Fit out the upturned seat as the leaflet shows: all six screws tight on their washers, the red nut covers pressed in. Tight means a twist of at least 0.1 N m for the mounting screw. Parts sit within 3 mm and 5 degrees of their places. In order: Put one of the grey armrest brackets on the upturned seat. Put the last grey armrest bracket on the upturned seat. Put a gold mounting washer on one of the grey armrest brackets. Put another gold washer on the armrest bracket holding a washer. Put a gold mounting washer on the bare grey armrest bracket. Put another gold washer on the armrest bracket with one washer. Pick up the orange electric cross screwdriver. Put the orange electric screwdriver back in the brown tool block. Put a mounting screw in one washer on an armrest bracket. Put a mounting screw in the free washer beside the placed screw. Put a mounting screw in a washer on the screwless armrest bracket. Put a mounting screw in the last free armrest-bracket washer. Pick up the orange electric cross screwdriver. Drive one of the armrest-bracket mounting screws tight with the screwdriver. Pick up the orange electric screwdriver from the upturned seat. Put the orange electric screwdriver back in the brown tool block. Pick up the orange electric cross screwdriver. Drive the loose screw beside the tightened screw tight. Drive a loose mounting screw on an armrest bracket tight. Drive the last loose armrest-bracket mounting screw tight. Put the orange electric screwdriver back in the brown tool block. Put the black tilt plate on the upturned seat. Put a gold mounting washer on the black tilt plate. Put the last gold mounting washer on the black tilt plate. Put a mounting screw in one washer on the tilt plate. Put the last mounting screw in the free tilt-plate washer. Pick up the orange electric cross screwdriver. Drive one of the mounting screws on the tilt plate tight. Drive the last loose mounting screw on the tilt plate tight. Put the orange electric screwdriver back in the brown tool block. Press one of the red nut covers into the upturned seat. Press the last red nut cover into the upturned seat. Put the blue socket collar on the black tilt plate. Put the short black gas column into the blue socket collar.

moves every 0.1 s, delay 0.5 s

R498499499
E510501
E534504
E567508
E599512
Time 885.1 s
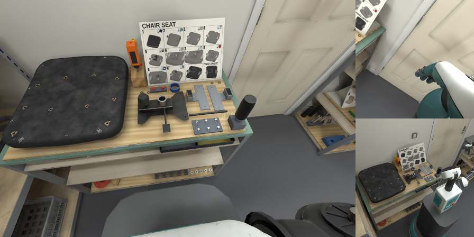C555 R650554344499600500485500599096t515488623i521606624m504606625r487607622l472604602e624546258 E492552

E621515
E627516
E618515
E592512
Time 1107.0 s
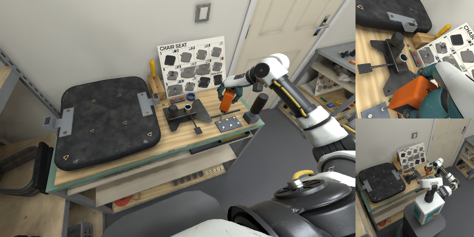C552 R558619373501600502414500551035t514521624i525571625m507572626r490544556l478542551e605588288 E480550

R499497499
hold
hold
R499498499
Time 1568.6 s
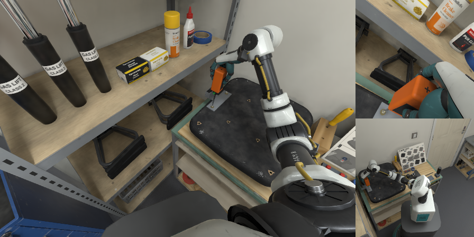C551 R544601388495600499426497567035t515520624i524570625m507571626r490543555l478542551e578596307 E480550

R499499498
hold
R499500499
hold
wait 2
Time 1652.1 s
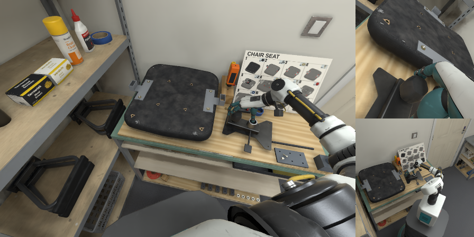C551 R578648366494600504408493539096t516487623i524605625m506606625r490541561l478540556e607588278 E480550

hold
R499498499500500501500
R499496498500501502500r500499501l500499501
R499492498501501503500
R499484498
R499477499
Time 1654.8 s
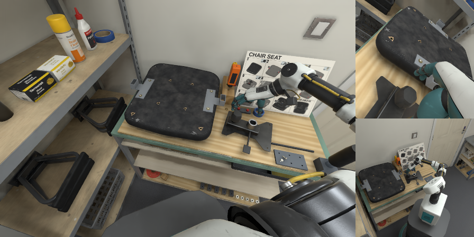C551 R582628370496600500404496529096t515488623i524606624m506606625r490540566l478539560e618565286 E480550

B478468530
B477467531
B476465533
B476465533
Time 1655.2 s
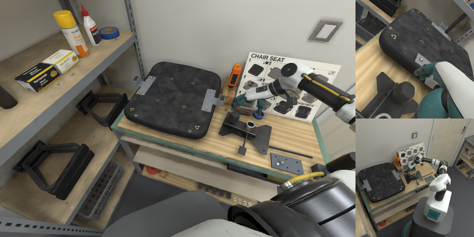C551 R579629366496600500405496531096t515488623i524606624m506606625r490540566l478539560e614566282 E480550

B477466532
B478468530
B478469530
B480471528
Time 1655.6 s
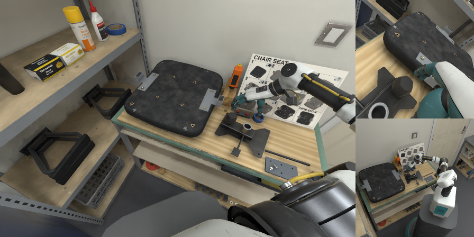C551 R580630367496600500405496530096t515488623i524606624m506606625r490540566l478539560e615567284 E480550

B482473526
B483476522
R498499500 B485478520
B488482517
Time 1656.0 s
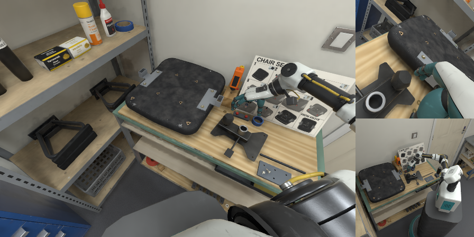C551 R578630368496600500405496530096t515488623i524606624m506606625r490540566l478539560e614567285 E480550

B490486513
B493490509
B496494506
hold
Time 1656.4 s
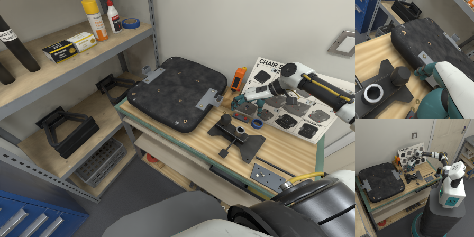C551 R577630368496600500405496531096t515488623i524606624m506606625r490540566l478539560e612567284 E480550

hold
hold
hold
Ri499500500r500500503l501500501
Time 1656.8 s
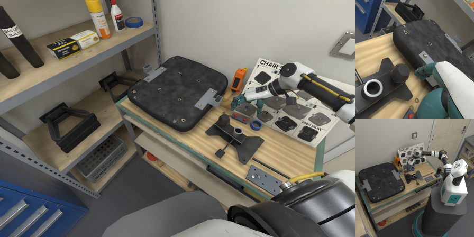C551 R578629365496600500405496531096t515488623i524606624m506606625r490540566l478539560e613566281 E480550

Ri498500500m499501500r499503528l501498516
Ri497500500r498531552l499512539
Rm498500500r495555550l494544546
Rm499500500r499556528l493563526
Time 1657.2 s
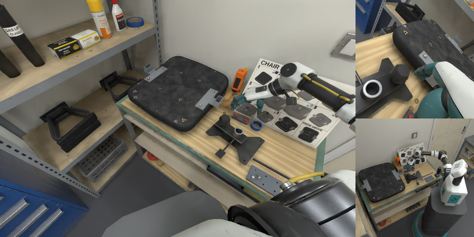C551 R576629366496600500405496532096t515488623i524606624m506606625r490540566l478539560e612565282 E480550

Rr500539505l495548506
Rr501519498l498526493
Rt500501500i500498501m500499500r500507498l500506498
R498498498501498500500t500511502i500490502m500489500r500495499l499500500
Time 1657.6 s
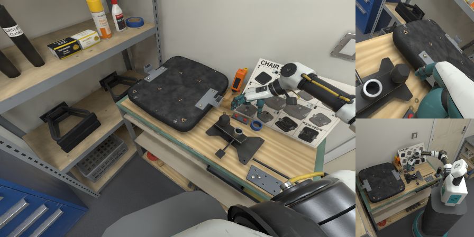C551 R579629364496600500405496532096t515488623i522606624m505606625r489553608l479541589e614566281 E480550

R497498497501495500500t500509501r500491500l500496502
R496499495502491500500t500508501m500495500r500495500l500499501
R495499493503487500500t499501500i500499500r500497500l500499500
R494500492504485500500t500507501i500498500m500498500l500498501
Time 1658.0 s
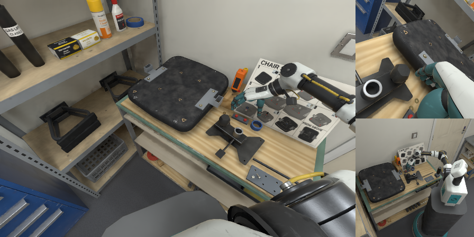C551 R576629366496600500405496532096t515488623i521606624m504606625r488604622l472600605e612566283 E480550

R493499492505484501500t499500500i500501500m500500499l500498501
R493500492505483501500t500508501i500497500m500498500r500499500
R493500492504483500500t500498500i500501500
R493499493504483500500t500506500i500497500m500497500
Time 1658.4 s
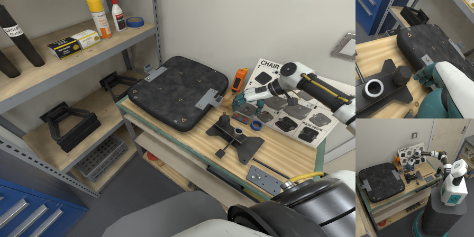C551 R575629365496600502403495523083t516498625i521596626m504597625r488597622l472599605e611567283 E480550

R493499492505482500500t501512500i500494501m500495500
R493500492505482501500t501515500i500492501
R493501492504483500500t500492499i500502499m500501500
R494501492504483500500
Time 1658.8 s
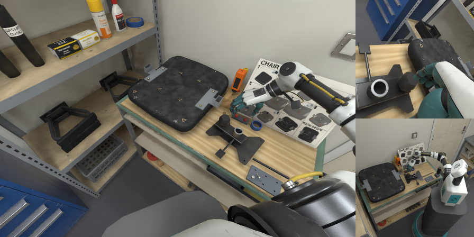C551 R573629362494600507400494500078t515502625i521595626m504596625r488596622l472596607e610570283 E480550

R494501492504483500500
R493502493504483501500
R493504493505483500500t500499500
R493506493505483500500
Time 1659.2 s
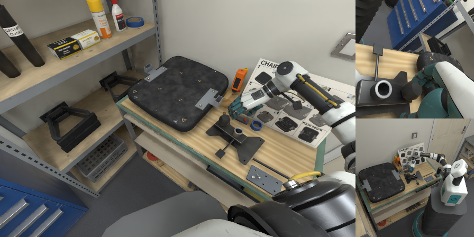C551 R570630360491599512404494474061t516514625i521589627m504592625r488596622l472596607e608575284 E480550

R494509493505483500500
R494516494503486500500
R495525497502490500500
R495528499501494500500
